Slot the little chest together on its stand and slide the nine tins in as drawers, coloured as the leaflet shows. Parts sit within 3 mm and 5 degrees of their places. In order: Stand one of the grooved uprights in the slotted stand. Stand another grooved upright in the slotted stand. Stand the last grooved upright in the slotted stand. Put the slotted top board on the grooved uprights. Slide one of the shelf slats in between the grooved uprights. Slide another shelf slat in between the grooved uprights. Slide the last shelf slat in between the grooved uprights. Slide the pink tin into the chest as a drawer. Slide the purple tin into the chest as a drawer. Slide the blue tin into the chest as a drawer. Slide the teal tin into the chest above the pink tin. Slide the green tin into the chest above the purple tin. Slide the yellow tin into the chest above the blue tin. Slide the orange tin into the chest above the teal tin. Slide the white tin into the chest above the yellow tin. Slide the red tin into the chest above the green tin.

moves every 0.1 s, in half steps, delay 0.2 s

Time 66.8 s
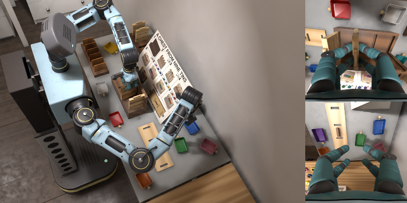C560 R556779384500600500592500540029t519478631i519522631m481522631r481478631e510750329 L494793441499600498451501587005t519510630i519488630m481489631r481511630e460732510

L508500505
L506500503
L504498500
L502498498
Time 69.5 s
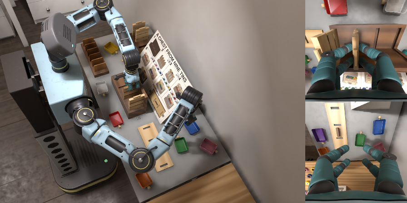C560 R556779384500600500592500540029t519478631i519522631m481522631r481478631e510750329 L497798443502600499460502592007t519511630i519488631m481488631r481512631e460733511

Lt500508500i500492500m500492499r500507500
Li500496500m500495500
hold
L498494500
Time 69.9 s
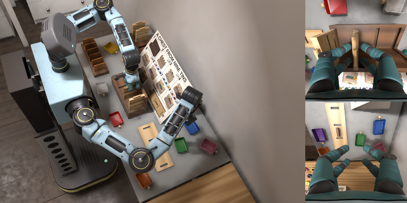C560 R556779384500600500592500540029t519478631i519522631m481522631r481478631e510750329 L497798443502600499460502592018t519516631i519482631m481483631r481517631e460734511

L498486500
L498474500
L498462500
L497456506
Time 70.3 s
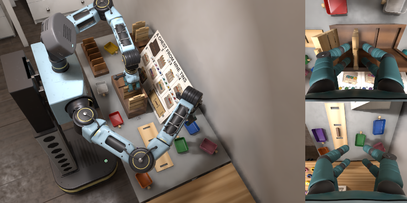C560 R556779384500600500592500540029t519478631i519522631m481522631r481478631e510750329 L497797443502600499460502592025t519521630i519479631m481479631r481520631e460733511

L496460516
L498460538
L501454566e465484540
L502450595e449484557
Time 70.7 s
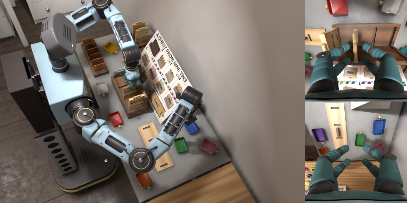C560 R556779384500600500592500540029t519478631i519522631m481522631r481478631e510750329 L497791443502600499460502592025t519521630i519479631m481479631r481520631e459731511

L503448617
L506458629
L509476638502498502500
L513496642
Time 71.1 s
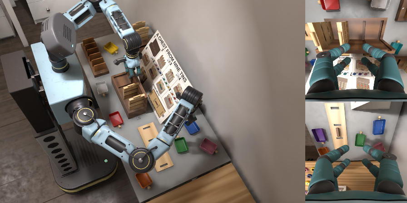C560 R556779384500600500592500540029t519478631i519522631m481522631r481478631e510750329 L497784454502600498460502592025t519521630i519479631m481479631r481520631e451729520

L516514645e440522550
L518524645e445522542
L518528645
L518530645
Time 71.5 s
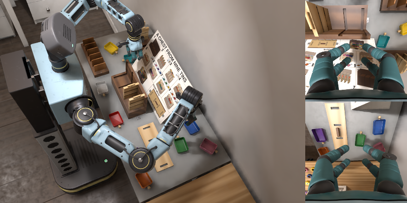C560 R556779384500600500592500540029t519478631i519522631m481522631r481478631e510750328 L499780481501600498459502591025t519521630i519479631m481479631r481521631e440732531

L518530645
L518532645504498500500
L518530645
L518532645e489516507
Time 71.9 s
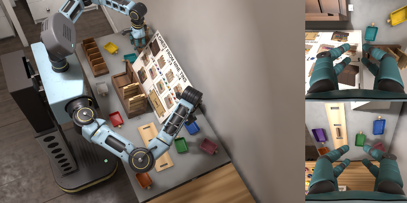C560 R556779384500600500592500540029t519478631i519522631m481522631r481478631e510750328 L502785505501600498459502591025t519521630i519479631m481479631r481521631e431736536

L518536643e500512502
L519542639
L519548635504500500500
L517548621
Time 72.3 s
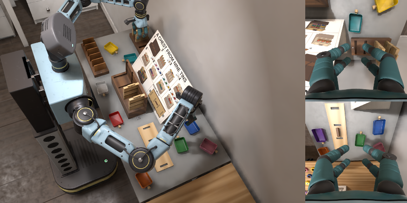C560 R556779384500600500592500540029t519478631i519522631m481522631r481478631e510750328 L505791530500600498459502591025t519521630i519479631m481479631r481521631e429739538

L515544602
L512534576
L506522551
L503512527
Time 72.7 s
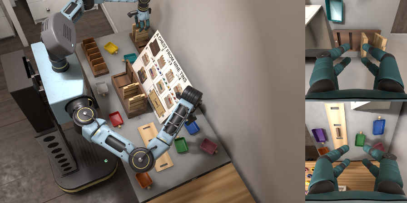C560 R556779384500600500592500540029t519478631i519522631m481522631r481478631e510750328 L508798551499600498459501591025t519521630i519479631m481479631r481521631e433743536

L501506512
hold
hold
hold
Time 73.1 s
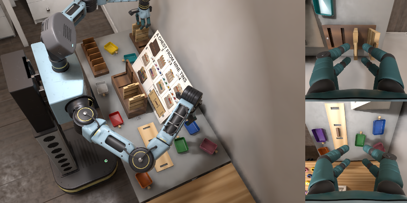C560 R556779384500600500592500540029t519478631i519522631m481522631r481478631e510750328 L509801557500600499459500591025t519521630i519479631m481479631r481521631e436745535

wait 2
L496506498500498500500
L496514498
L496528496
L498536496
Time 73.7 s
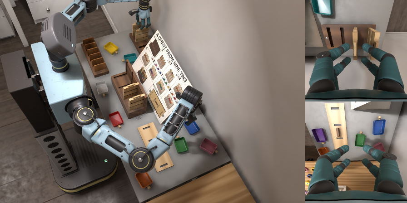C560 R556779384500600500592500540029t519478631i519522631m481522631r481478631e510750328 L510802558500600500458500591025t519521630i519479631m481479631r481521631e436745535

L498538496
L498532498t500496500i500505500m500505500r500496500
L496524498
L496514498i500505500m500505500r500496500
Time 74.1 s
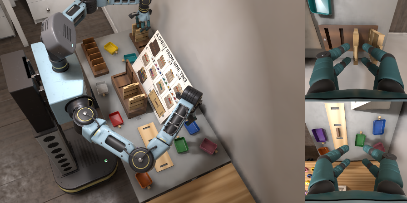C560 R556779384500600500592500540029t519478631i519522631m481522631r481478631e510750328 L510807557500600500458500591025t519521630i519479631m481479631r481521631e436747535

L498508498t500497500i500505500m500505500r500496500
Lt500497500i500505500m500505500r500496500
L498500500t500497500i500505500m500505500r500496500
Lt500497500i500505500m500505500r500496500
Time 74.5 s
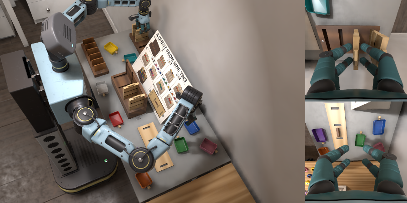C560 R556779384500600500592500540029t519478631i519522631m481522631r481478631e510750328 L509811557500600500458500591015t519516630i519485631m481485631r481516631e436749535

Lt500497501i500500501m500501500r500501500
Lt500493497i500513494m500513494r500487495
L498494500t500484492i500526485m500526485r500474486
L498488500t500478487i500535475m500535476r500465477
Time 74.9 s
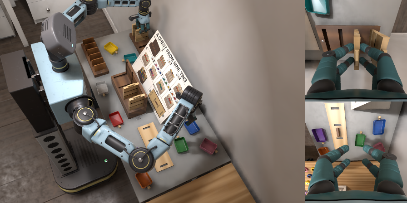C560 R556779384500600500592500540029t519478631i519522631m481522631r481478631e510750328 L510811557500600500458500591010t519514631i519488632m481488632r481514631e436749535

L498474498i500534477r500466478
L496462498i500533477m500533477e502482498
L496444498e502470496
Re502496502 L496432500e504470496
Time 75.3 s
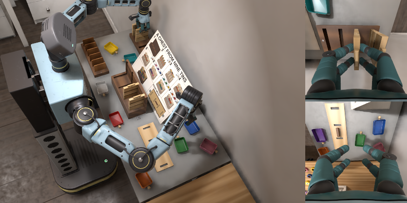C560 R556779384500600500592500540029t519478631i519522631m481522631r481478631e510750328 L510810557500600500458500591005t519512630i519490630m481490630r481512630e436748535

L498434500
L498446500
L498468498
hold
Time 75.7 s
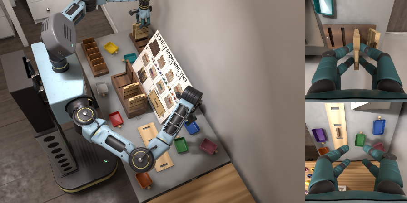C560 R556779384500600500592500540029t519478631i519522631m481522631r481478631e510750328 L509801557500600500458500591005t519512630i519490630m481490630r481512630e435743535

hold
hold
hold
hold
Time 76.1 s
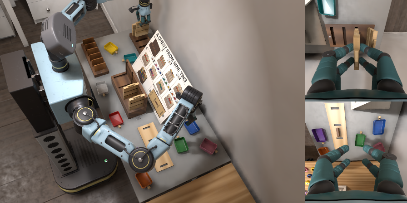C560 R556779384500600500592500540029t519478631i519522631m481522631r481478631e510749328 L510796557500600500458500591005t519512630i519490630m481490630r481512630e436742535

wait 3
L488498481
L476496461
L460492429500498500500
L444490401
L433488378e435492523
L426488365498496502500e442490518
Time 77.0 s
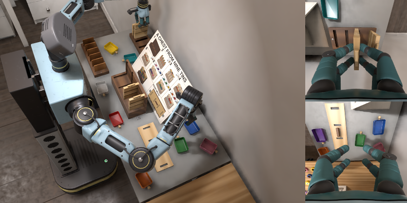C560 R556779384500600500592500540029t519478631i519522631m481522631r481478631e510749328 L508795553500600500458500591005t519512629i519490630m481490630r481512630e431742537

L423488361
L421488361498496502500
L423488361498496502500
L423488359496496502500
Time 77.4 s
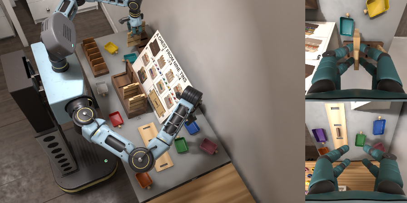C560 R556779384500600500592500540029t519478631i519522631m481522631r481478631e510750328 L498794533500600501456499590005t519512629i519490630m481490630r481512630e420740541

L423488359e496488500
L423488359496496502500e511484495
L427490359e529478489
L437492360498496504500
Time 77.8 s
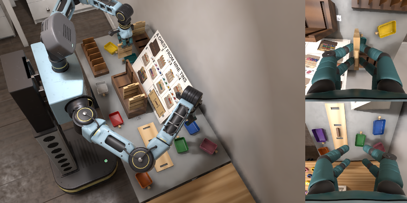C560 R556779384500600500592500540029t519478631i519522631m481522631r481478631e510750328 L484792506500600501454500589005t519512629i519490630m481490630r481512630e416740541

L465498363
L499502367498496502500
L532508377e617476438
L552512389496496502500
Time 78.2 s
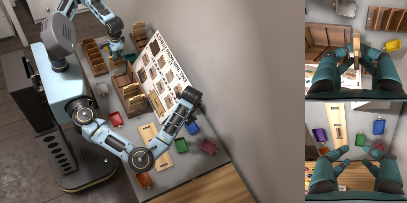C560 R556779384500600500592500540029t519478631i519522631m481522631r481478631e510750328 L475790485500600501452499588005t519512629i519490630m481490630r481512630e424736539

L552512409
L542510432
L527506457t500480489
L515502473
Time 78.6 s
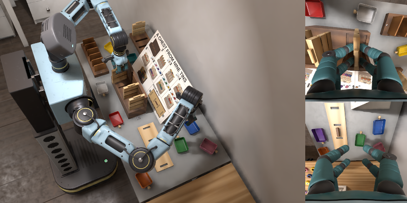C560 R556779384500600500592500540029t519478631i519522631m481522631r481478631e510750328 L482792463498600500450499587005t519512629i519490630m481490630r481512630e443732528

L507500487
hold
hold
hold
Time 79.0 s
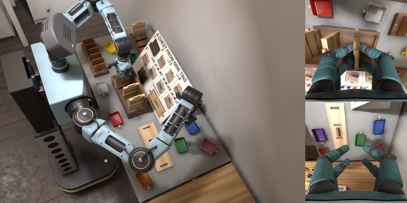C560 R556779384500600500592500540029t519478631i519522631m481522631r481478631e510750328 L486793457498600499450500587005t519512629i519490630m481490630r481512630e449733524

L498500502500500498500
hold
hold
hold
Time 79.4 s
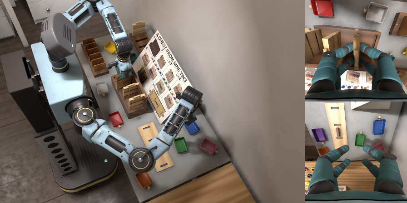C560 R556779384500600500592500540029t519478631i519522631m481522631r481478631e510750328 L486793457499600499450500587005t519512629i519490630m481490630r481512630e449733524

hold
hold
L498498502
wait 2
L500500504
L501502506
L505502509498500500500
L507502509
L507500507
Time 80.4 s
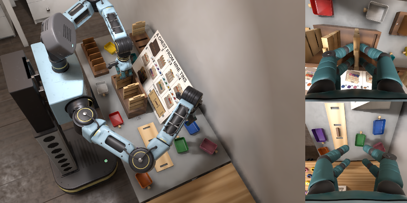C560 R556779384500600500592500540029t519478631i519522631m481522631r481478631e510750328 L486793457499600499450500587005t519512629i519490630m481490630r481512630e449733524

L506500503
L504498498
L502498496
L504498496
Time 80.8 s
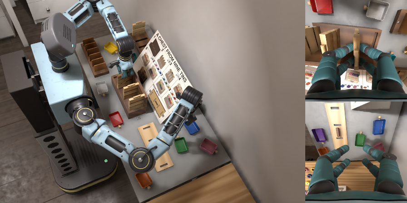C560 R556779384500600500592500540029t519478631i519522631m481522631r481478631e510750328 L488794458499600498450501587005t519512629i519490630m481490630r481512630e449734524

L502500498500502500500
L502500500500504498500
L502500504500506498500
L499500506500508498500
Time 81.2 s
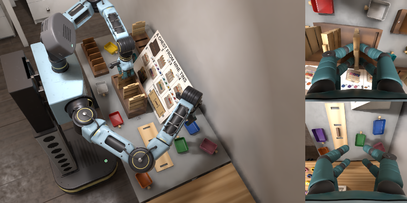C560 R556779384500600500592500540029t519478631i519522631m481522631r481478631e510750328 L488794458499600499450501587005t519512629i519490630m481490630r481512630e449734524

L497500506500510498500
L497502506502510496500
L497502506502508496500
L497506506500506498500
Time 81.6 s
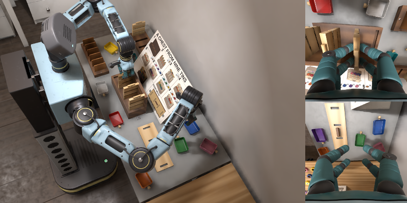C560 R556779384500600500592500540029t519478631i519522631m481522631r481478631e510750328 L489794458500600499454501589005t519512629i519490630m481490630r481512630e449734524

L496508504
L496514504500502500500
L496516502
L496516502
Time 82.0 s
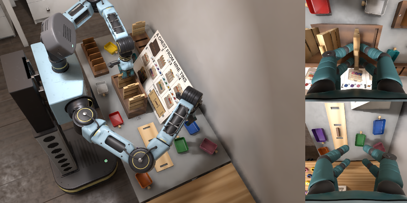C560 R556779384500600500592500540029t519478631i519522631m481522631r481478631e510750328 L489795459501600499458501591005t519512629i519490630m481490630r481512630e449734525

L496512502t499481490r500467478
hold
hold
L498502502
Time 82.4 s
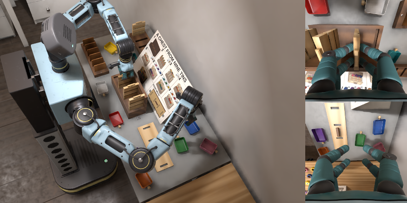C560 R556779384500600500592500540029t519478631i519522631m481522631r481478631e510750328 L489797459501600500458501591005t519512629i519490630m481490630r481512630e449736525

hold
L498500502
hold
Lt500490496i500518491m500518491r500482491
Lt500499500i500500499m500501500r500500499
Lt500502500i500498500m500498500r500502500
Lt500504500i500496500m500496500r500504500
Lt500507500i500492500m500492499r500506500
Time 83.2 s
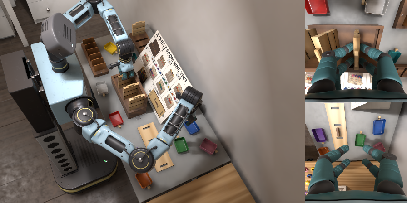C560 R556779384500600500592500540029t519478631i519522631m481522631r481478631e510750328 L489798459501600500458501591008t518513630i519489631m481489631r481513630e449736525

Lt500507501i500491500m500491500r500506501
Lt500503501i500494500m500494500
Lt500501501
L498494502
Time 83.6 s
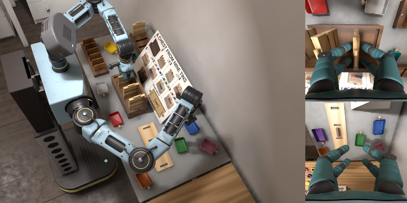C560 R556779384500600500592500540029t519478631i519522631m481522631r481478631e510750328 L489798459501600500458501591023t518520630i519481631m481481631r481519631e449736525

L498486502
L498474502e496484500
L496462502e494476497
R492506499 L499456506e492478501
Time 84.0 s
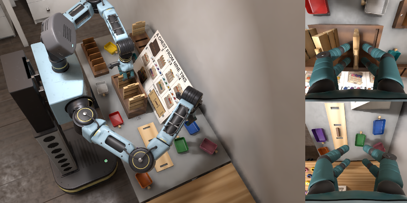C560 R556779384500600500592500540029t519478631i519522631m481522631r481478631e510750328 L489797459501600500458501591025t518520631i519479631m481479631r481520631e449735525

R484522498 L502458514
R468548495 L510460535
R451578491 L521454567
R437602487 L527454598
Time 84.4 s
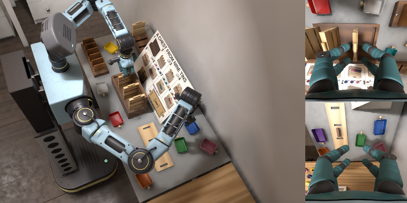C560 R555781384500600500592500540029t519478631i519522631m481522631r481478631e509750328 L489790461501600500458501591025t518520631i519479631m481479631r481520631e448732525

R427616484 L529464624
R423622484 L527484640
R424624482 L522504649e437520541
R429614484 L517518655e440520536
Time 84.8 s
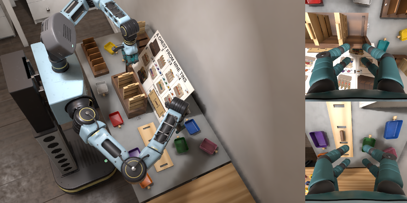C560 R546796382501600499592500540029t519478631i519522631m481522631r481478631e503753320 L493783474501600499458501591025t518520631i519479631m481479631r481520631e440732530

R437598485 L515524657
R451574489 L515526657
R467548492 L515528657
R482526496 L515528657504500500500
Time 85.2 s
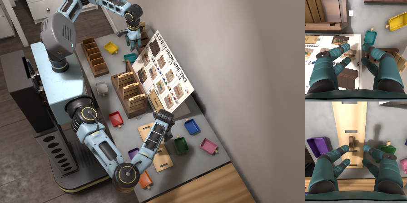C560 R533818378500600499592500540029t519478631i519522631m481522631r481478631e495754313 L497785503501600498458502591025t518520631i519479631m481479631r481520631e429736537

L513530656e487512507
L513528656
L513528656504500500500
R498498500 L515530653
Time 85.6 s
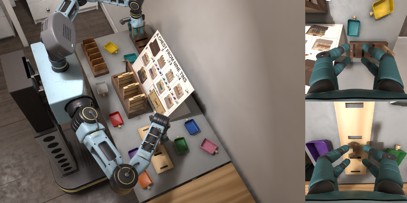C560 R530823377500600500592500540029t519478631i519522631m481522631r481478631e493755312 L499790529500600499458501591025t518520631i519479631m481479631r481520631e423740540

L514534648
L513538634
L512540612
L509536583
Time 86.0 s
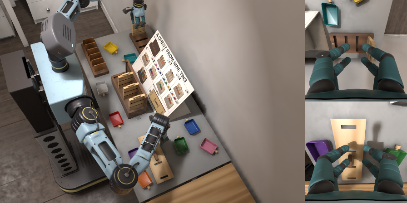C560 R530823377500600500592500540029t519478631i519522631m481522631r481478631e493755312 L502795555500600498458501591025t518520631i519479631m481479631r481520631e426742539

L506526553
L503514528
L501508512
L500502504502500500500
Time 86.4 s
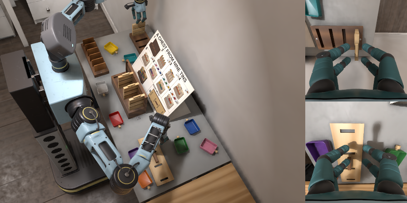C560 R530823378500600500592500540029t519478631i519522631m481522631r481478631e493755312 L503801568500600499458501591025t518520631i519479631m481479631r481520631e433745536

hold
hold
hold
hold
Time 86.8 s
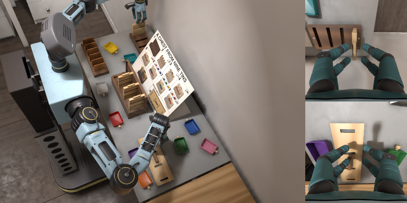C560 R530823377500600500592500540029t519478631i519522631m481522631r481478631e493755312 L503802570500600500458500591025t518520631i519479631m481479631r481520631e435746536

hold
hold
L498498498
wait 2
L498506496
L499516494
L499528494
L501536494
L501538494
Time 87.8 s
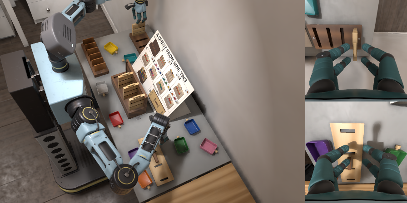C560 R530823377500600500592500540029t519478631i519522631m481522631r481478631e493755312 L504802570500600500458500591025t518520631i519479631m481479631r481520631e435746536

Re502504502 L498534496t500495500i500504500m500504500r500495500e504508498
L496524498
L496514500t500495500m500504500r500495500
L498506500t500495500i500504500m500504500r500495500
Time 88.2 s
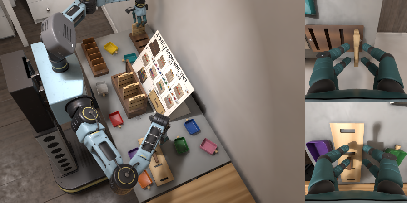C560 R530823377500600500592500540029t519478631i519522631m481522631r481478631e493755312 L504809569499600500458500591023t518519631i519480631m481480631r481519631e435749536

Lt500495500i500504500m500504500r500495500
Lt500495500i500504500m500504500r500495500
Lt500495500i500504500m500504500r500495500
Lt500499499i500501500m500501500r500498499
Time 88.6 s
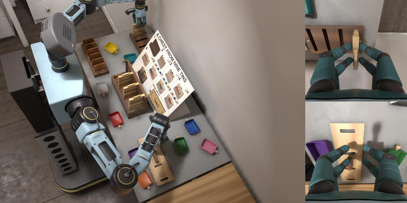C560 R530823377500600500592500540029t519478631i519522631m481522631r481478631e493755311 L504811569500600500458500591012t518512631i519485631m481485631r481513631e435749536

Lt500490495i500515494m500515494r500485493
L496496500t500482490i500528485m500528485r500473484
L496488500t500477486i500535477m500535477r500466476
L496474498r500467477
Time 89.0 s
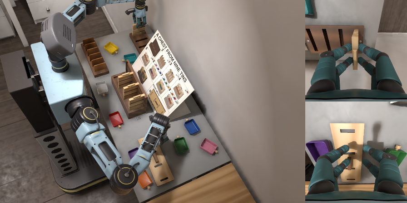C560 R530823377500600500592500540029t519478631i519522631m481522631r481478631e493755312 L504811569500600500458500591008t518510631i519486631m481486631r481510631e435749536

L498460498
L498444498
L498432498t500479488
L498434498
